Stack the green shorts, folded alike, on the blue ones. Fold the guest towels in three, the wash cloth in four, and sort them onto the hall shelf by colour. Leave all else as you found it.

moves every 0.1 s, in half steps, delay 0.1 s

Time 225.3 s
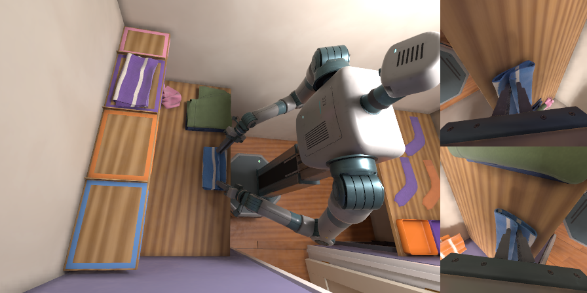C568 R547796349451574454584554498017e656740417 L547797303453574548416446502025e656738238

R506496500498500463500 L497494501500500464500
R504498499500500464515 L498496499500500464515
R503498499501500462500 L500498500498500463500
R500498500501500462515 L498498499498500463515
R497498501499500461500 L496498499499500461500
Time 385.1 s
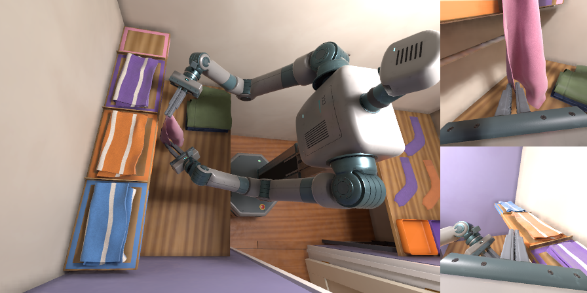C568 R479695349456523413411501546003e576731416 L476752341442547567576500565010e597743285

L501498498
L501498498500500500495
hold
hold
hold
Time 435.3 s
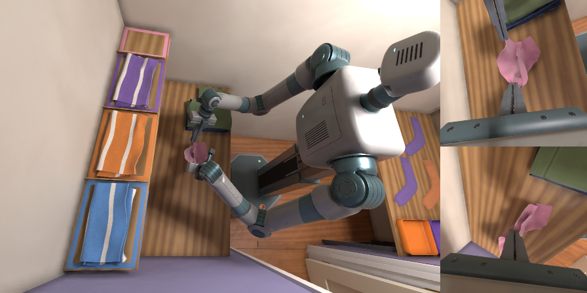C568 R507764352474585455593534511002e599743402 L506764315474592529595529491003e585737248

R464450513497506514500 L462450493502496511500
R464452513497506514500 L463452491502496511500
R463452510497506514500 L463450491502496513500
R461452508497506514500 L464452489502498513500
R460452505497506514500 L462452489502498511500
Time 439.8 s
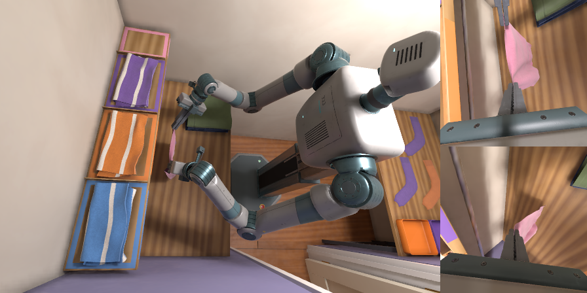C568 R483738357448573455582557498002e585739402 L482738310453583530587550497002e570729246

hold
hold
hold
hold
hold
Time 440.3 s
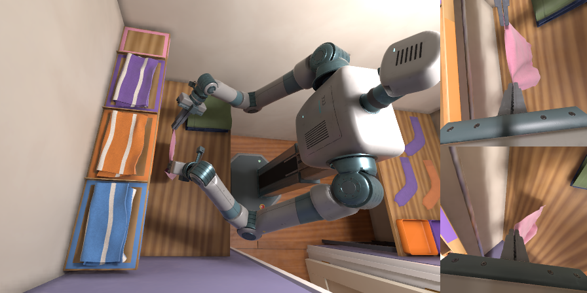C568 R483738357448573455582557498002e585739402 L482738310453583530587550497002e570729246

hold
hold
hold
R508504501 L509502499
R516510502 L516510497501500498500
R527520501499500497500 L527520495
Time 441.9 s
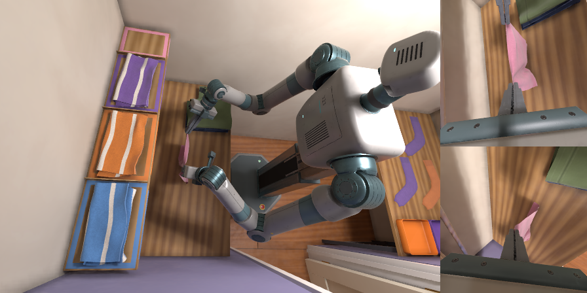C568 R500749357456577454587549498002e600743403 L499749308460587531591542498002e583735244

R544522503501500490500 L545522499499500491500
R542524502500500489500 L543526498499500491500
R544528503500500489500 L544528496499500491500
R542528502500500489500 L542530496499500491500
R542530502501500490500 L542532496499500491500e527512501
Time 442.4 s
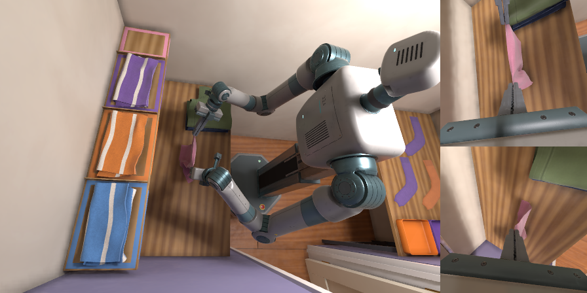C568 R510755357462580453591542498002e607745403 L508755308466589531593536498002e589737242

R539532503501500490500 L539534497499498491500e527512503
R537536503501500490500 L539536499500498489500e527510503
R535536502500500487500 L537536498500500489500e523506500
R534536501500500487500 L535538497500500489500
R531538502500500487500 L533538497499500491500
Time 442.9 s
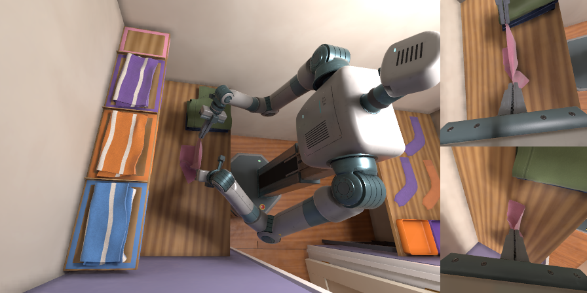C568 R518763357469583453594535498002e613746403 L517763308473591531596529498002e596740242

R529538502500500489500 L533538497499500491500
R527540501500500489500 L530540498498500489500
R527542501502500488500 L529544497498500489500
R527544501502500488500 L526546499500500489500
R525544500502502488500 L524544498499500491500
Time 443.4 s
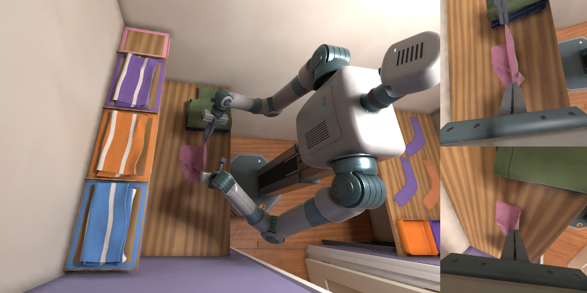C568 R524772357476585453597526498002e618747403 L524772308480593530598522498002e601741241

R520538498500502489500 L520538498499500491500
R513530498 L515528499
R508516501 L509516499499500496500
R504506501501500498500
hold
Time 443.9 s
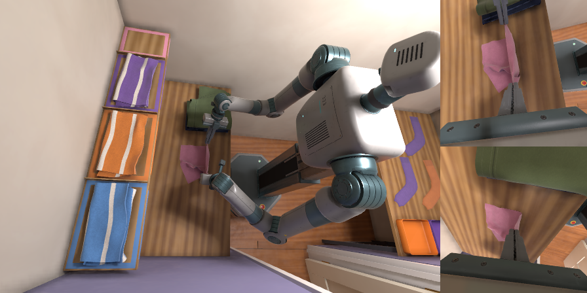C568 R528780356482586453598519498002e620747402 L527780308485594530599516497002e604741241

hold
hold
R508496503 L506496500
R514492503 L512492502498498499500
R522488504 L520488503496498501500
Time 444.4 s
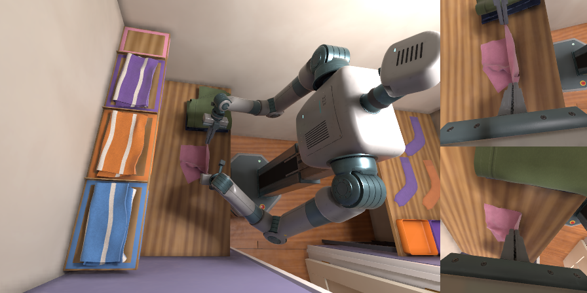C568 R528780356483587453598519498002e620747402 L528780308486594530599516497002e604741241

R528486504500498500500 L525484502494498500500e505504510
R532484505 L527484501e505504510
R533486503 L529484502494500498500e506504508
R533488503499500497500 L530488500494498498500
R533490503 L530490498494498498500
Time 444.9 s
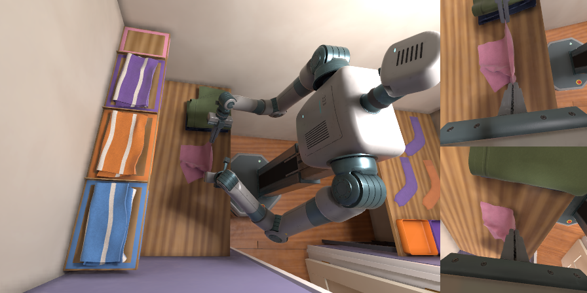C568 R535777357483586453598519498002e625747403 L533777308486595527599515498002e606742242

R533492503 L530494498
R533496503 L532496501
R533498503 L534500501
R535498504 L534500499
R535498502e530496513 L534498499
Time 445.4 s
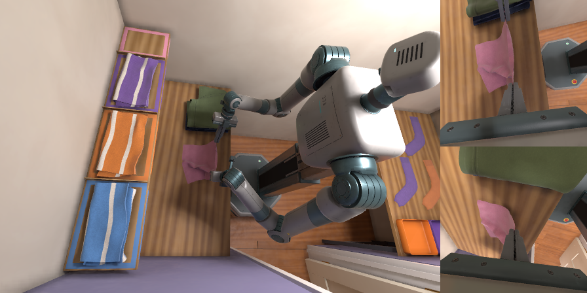C568 R542776357484586452598518498002e631747404 L540777309486596525599514498002e609743242

R535498502e530496513 L535498497
R535500502e531496509 L537498498
R535500502 L535498497
R529500502 L529498497498500499500
R523500502 L522500497
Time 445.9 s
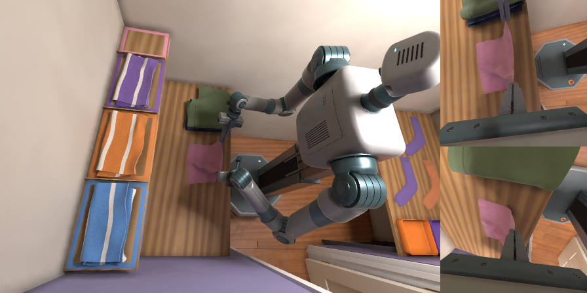C568 R549776357484586452598517498002e638746406 L547776309486596525599514498002e615743240

R514500503 L513500498
hold
hold
hold
R494498500 L495500496
R483498500500500500500 L489500496
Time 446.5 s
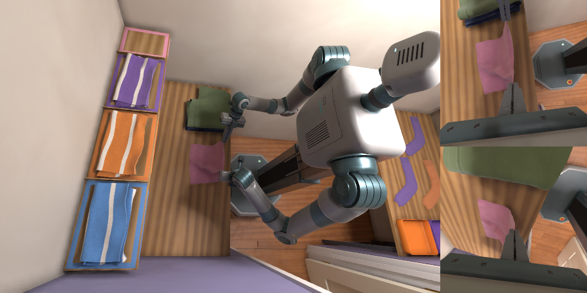C568 R551777358484586452598517498002e641746406 L549776309487596525599514498002e617743240

R470498500 L479500495
R460498499501500498500 L470502496
R456496499499500497500 L463504496
R454498499 L461506497e471500511
R455500501499500497500 L462506495501502498500e471498511
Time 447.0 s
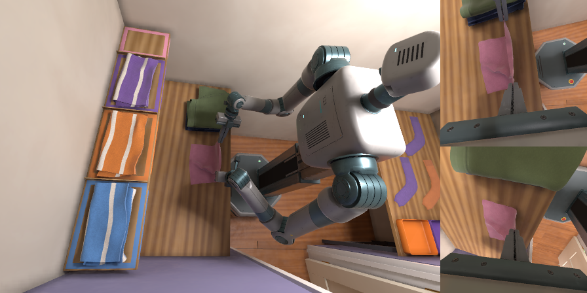C568 R545777357485586452599516498002e634747405 L544777308487596524599514498002e613743240

R456502499501500496500 L463508496e469498508
R458506500501500496500 L465510496501500498500
R456508497501500496500 L463512497501500498500
R458512500500500494500 L462512499501500496500
R457512502 L464514500501500496500
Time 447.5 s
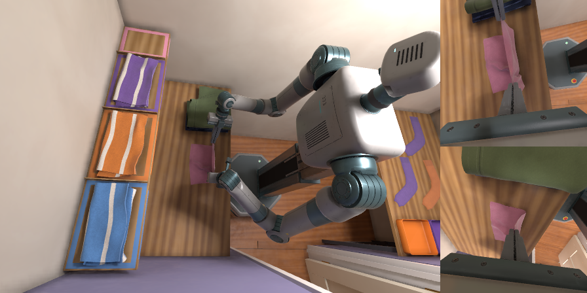C568 R536777357487586451599514498002e622747404 L537779308489596525599512498002e607742242

R459514502500500494500 L464516500502500494500
R460516501500500494500 L468520499502500494500
R461520501500500494500 L469522498502500494500
R461524501502502494500 L471524498500500494500
R463526502502502494500 L471526498500500494500
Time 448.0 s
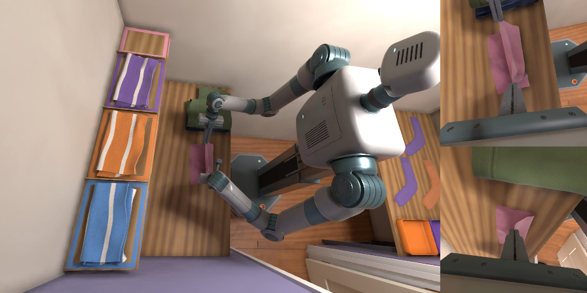C568 R525782357493587451600508499002e611746402 L528784308493596527600508497002e600741244

R466528501502500494500 L471528498500500494500
R470530502500500494500 L473530497502500494500
R474532501500500494500 L475530498503500492500
R477534500501500492500 L477532498501500492500
R477534500501500492500 L478532501501498490500
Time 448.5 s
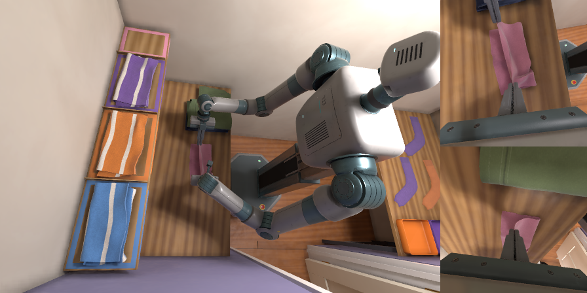C568 R517789356497587451600502498002e602744401 L521790307499596528600502497002e594740246

R476536502501500492500 L478532501500498489500
R480536503501500492500 L481532500501500492500
R484530503501502492500 L485528499500500494500
R489522502500502494500 L492522499500500494500
R495512502 L496512499
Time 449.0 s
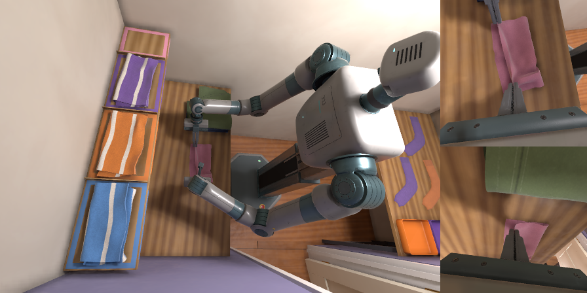C568 R512797356504587451600495498002e594742400 L516798308506596529600495498002e588739249

hold
hold
R501498503
hold
R499498502502500501512 L501500498500500500514
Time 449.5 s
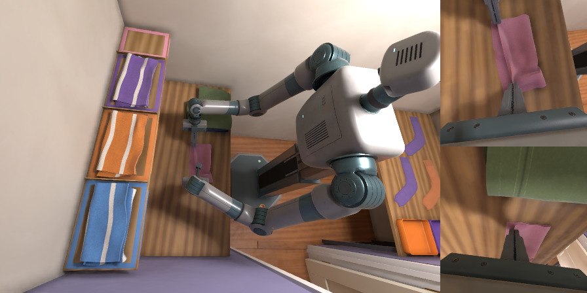C568 R511799357505587451600493498002e593742399 L516800308508595529600493498002e587738250

R496498501 L496498499500500500511
R492496499500498500511 L492496499500500500514e490498509
R490494499 L489494500e487496512
R489492500 L489494500500500500513
R489492500 L489494500
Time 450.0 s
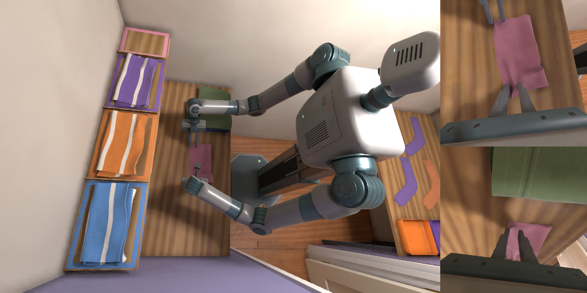C568 R510799357505587451600493499025e591741399 L514800307508595529600493498024e586738251

R490492499500500500503 L491492501
R490490499 L491490501
R489488500 L491488501500500500503
R491486501 L491486501
R493486502 L492486499
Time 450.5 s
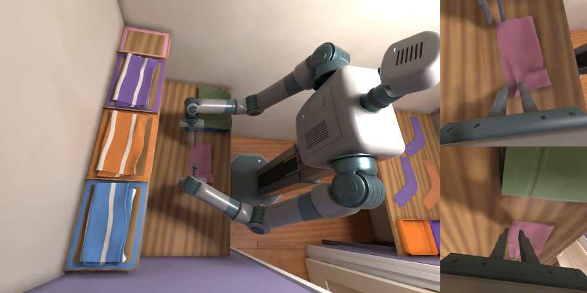C568 R507797357505587451600493499028e588740399 L512798308508595529600493498029e584737251

R496490501 L496490501
R498494499500500500505
hold
R502498501
R502498501500500500497
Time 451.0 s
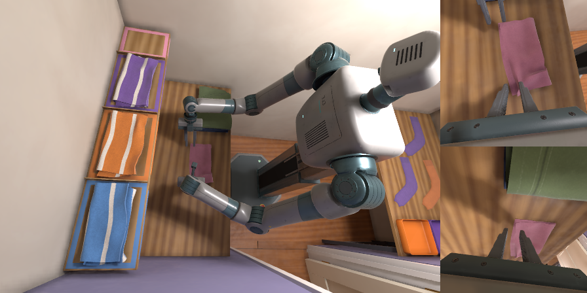C568 R505796357505587451600493499033e587739399 L510797308508595529600492498029e582737252

hold
hold
R504492495504506501500 L496492494501500503500
R506482489508514503507 L488486492502498505500
R510470482513522505500 L479476486506496506500
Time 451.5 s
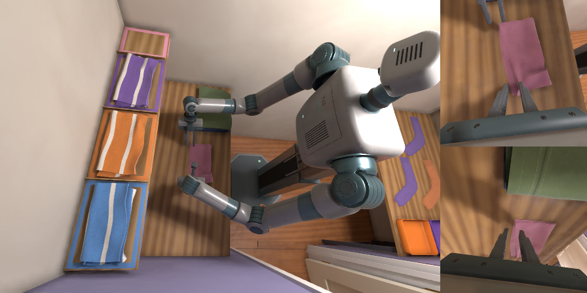C568 R505795357505587452600493498030e587739399 L510796307508595529600493498029e582737251

R512464479515528505504 L474472484507496509500
R511468474516532508500 L471472481509496510500
R511476476516528508500 L472476484509496510500
R512488479514506507500 L477482486
R514494479512484508503 L482488490505498504500
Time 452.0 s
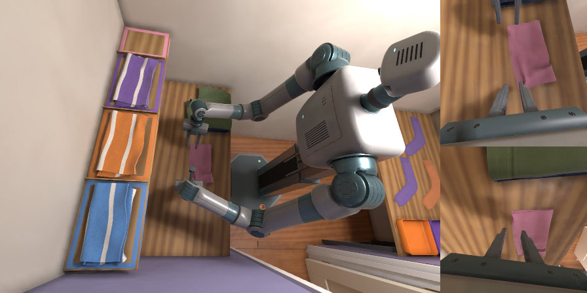C568 R507789352492592462597499477041e596743392 L504791304501594535600499501029e582736248

R515500482510468508500e486496516 L484492490502496501500
R515500482510464508500 L486494491502496501500
R515498482510462508500 L486492491
R516498480510462508504 L486492491502498501500
R514496479510462508500 L486492491
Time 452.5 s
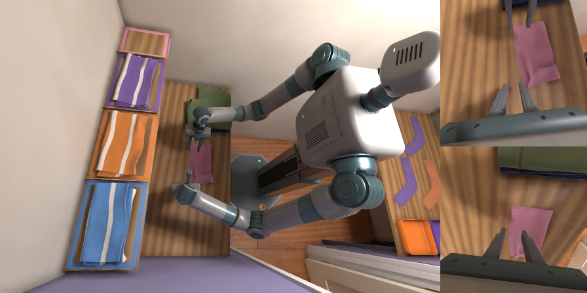C568 R510789348492595469600506494044e595743393 L501790302499593537600500503029e581735246

R516498480509462505500 L487492493502498501500
R515500482509462505500 L487494493502498501500
R514500484510464508504 L487494493502498501500
R512500483510464508500 L488494492502498501500
R512498483510464508500 L487492493502498501500
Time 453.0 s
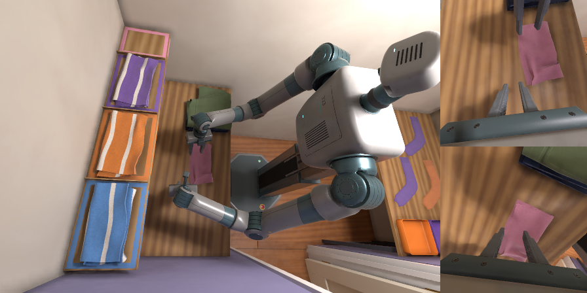C568 R513789343496597475596511527052e592742395 L497788300498592539600500504029e579734246

R512498483510462508500 L489492494502498501500
R512500485510462508504 L489492494502498501500
R510500484508462507500 L491494495502498501500
R510500484508464507500 L491494495502498501500
R512500485508464507500 L491494497502498501500
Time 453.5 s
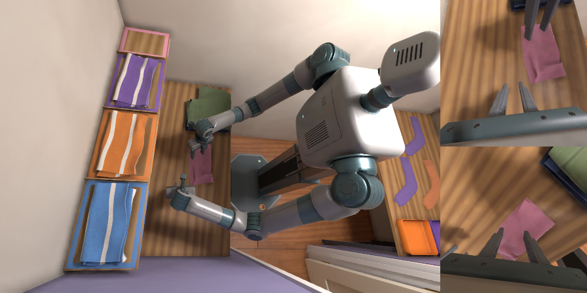C568 R515789339496598482583514555056e588740397 L494787298497592540600501506029e577733245

R512500485510464508504e477490511 L491494495502498501500
R509502486510462508500 L493496495502498501500
R508502488510462508500 L493496495503498499500
R508502488511462506500 L492496497503496499500
R508500488510464508504 L494494498
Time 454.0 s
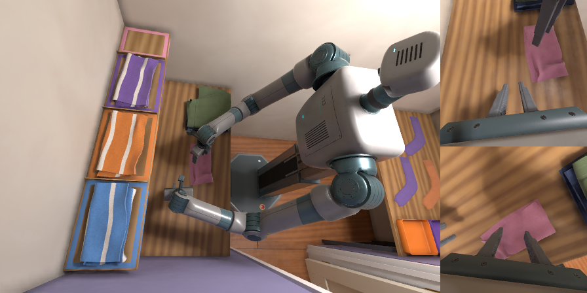C568 R517790335494599488562513577060e584738399 L492787297497591541600500507029e576732245

R510500491510464508500 L494496498502498501500
R509500493508464507500 L494496498504498501500
R507500492508462507500 L496496499
R507502492511462506503 L498496499502498501500
R506502494511462506500 L498498499502498501500
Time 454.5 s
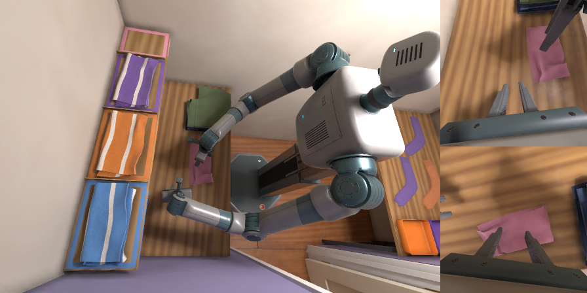C568 R519790333491599493539510591064e581736400 L490786296496590543600500509029e575732245

R504502495510464508500 L498498499
R504502495510464508500 L498498499502498501500
R506502496510464508503
R503502497508470507500 L500496500502498501500
R503500499505478504500
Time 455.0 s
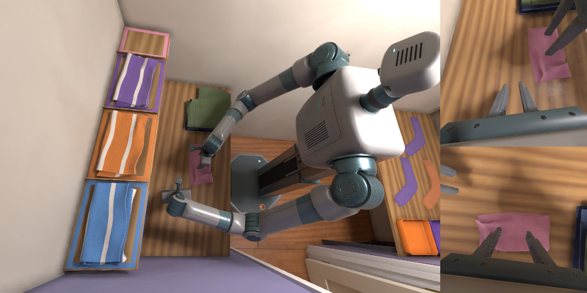C568 R520791332487599499511503599070e577735402 L489786296495589545599500511029e575732245

R503500499503486503500
hold
R502500501500498500500 L503498503
hold
hold
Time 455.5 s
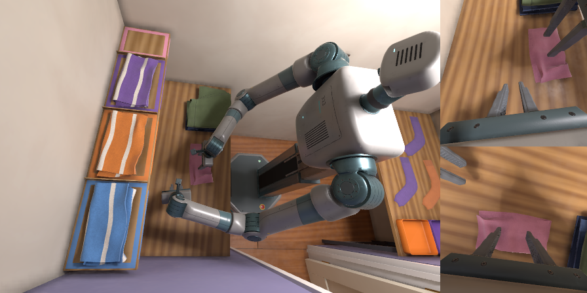C568 R520792331484599500497499600070e576734403 L489786296495589545599500511029e575732245

hold
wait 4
R504504501
R504512501
R503522503
R501528503
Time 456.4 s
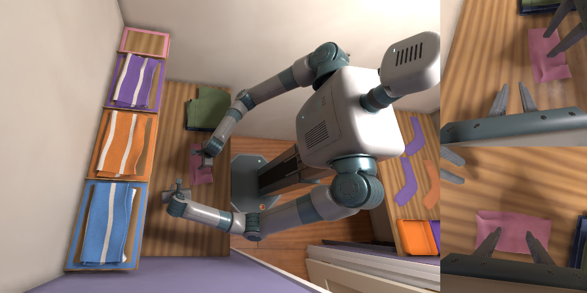C568 R520793331485599500497499600070e576734402 L489786296495589545599500511029e575732245

R501532503
R502530501
R502526501e499500502
R501518503
R501510503
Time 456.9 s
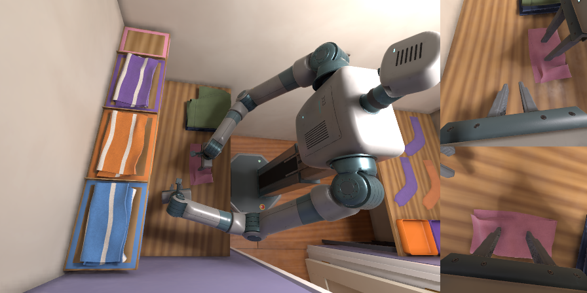C568 R520800331485599500497499600070e578735402 L489786296495589545599500511029e575732245

R501504503498500499500
hold
hold
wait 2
R502502501
R502504501
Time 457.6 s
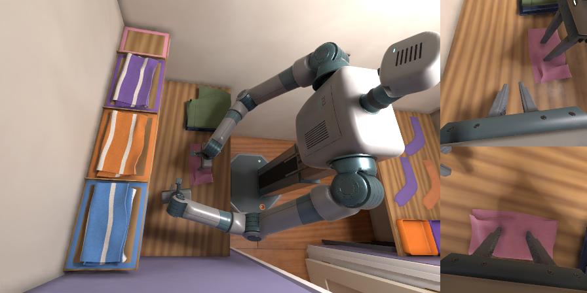C568 R520801331485599499497500600070e578735403 L489786296495589545599500511029e575732245

R502506501
R502506501
R502506501
R502508501
R502508501
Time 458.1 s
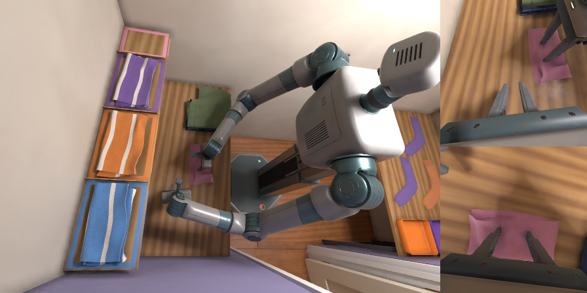C568 R520803331485599499497500600070e578735402 L489786296495589545599500511029e575732245

R504508501
hold
R504506501500500500493
hold
hold
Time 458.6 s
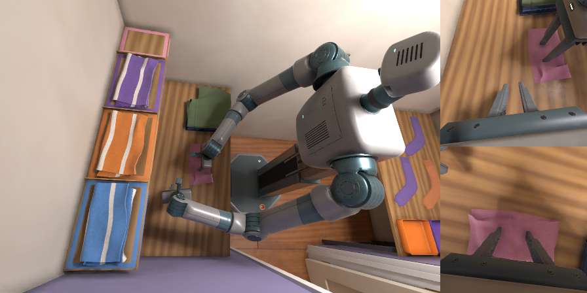C568 R520803331485599499497500600063e578735402 L489786296495589545599500511029e575732245

hold
R503504503500500500495
hold
hold
R503506503
R503506503500500500495
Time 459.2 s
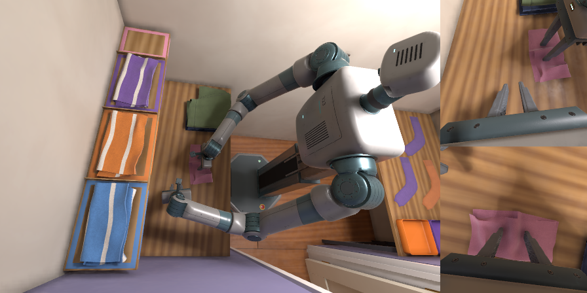C568 R520803331485599499497500600059e578735402 L489786296495589545599500511029e575732245

hold
hold
hold
R503504503500500500494
hold
hold
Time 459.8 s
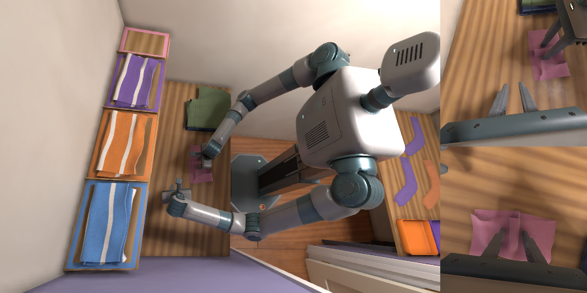C568 R520803331485599499497500600049e578735402 L489786296495589545599500511029e575732245

R504506501
R504506501500500500495
hold
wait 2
R503504503500500500494
hold
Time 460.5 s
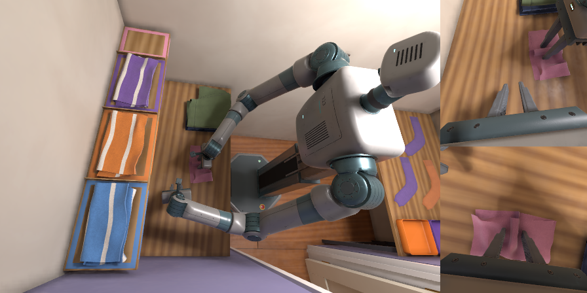C568 R520803331485599499497500600039e578735402 L489786296495589545599500511029e575732245

R503506503
hold
R503506503500500500494
hold
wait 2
R503504503500500500494
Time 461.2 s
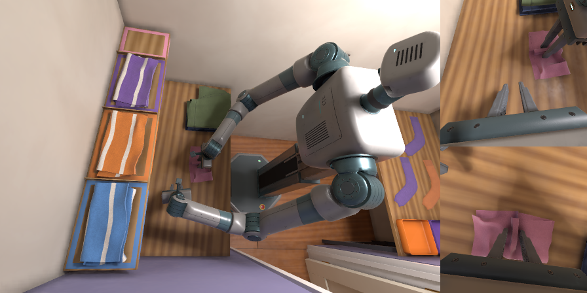C568 R520803331485599499496500600034e578735402 L489786296495589545599500511029e575732245

hold
hold
R504506501
R504506501500500500495
hold
hold
